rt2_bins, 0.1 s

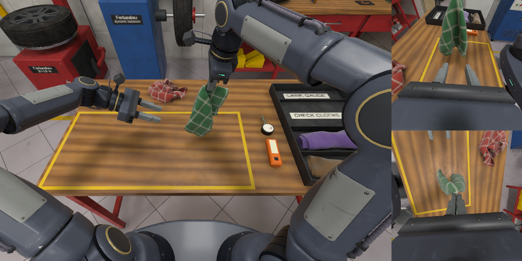R 502 -44 258, 19 16 -97, 98 0 20, 2. L 484 136 149, 5 -88 -48, -100 -5 -1, 41. Base. Head 0 52. Camera 48 1 617, 61 0 -79, 0 -100 0

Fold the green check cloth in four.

0 129 128 137 131 129 129 248 128 126 129 120 128 130 160 128 128 128 128 128
